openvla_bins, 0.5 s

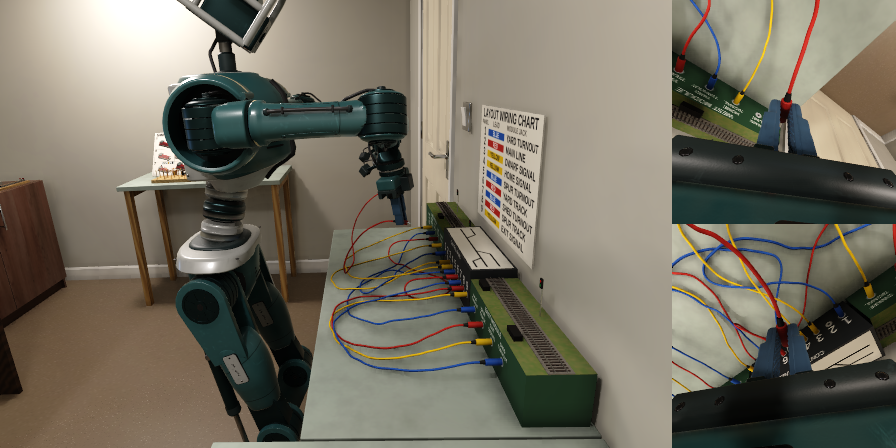R 167 -13 1145, 22 93 30, 46 -38 80, 11. L 182 -119 1485, 21 91 35, -38 -25 89, 11. Base. Camera 508, -5 -95 -30

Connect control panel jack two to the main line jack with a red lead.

152 158 161 129 62 103 0 152 163 149 132 195 149 0 128 128 128
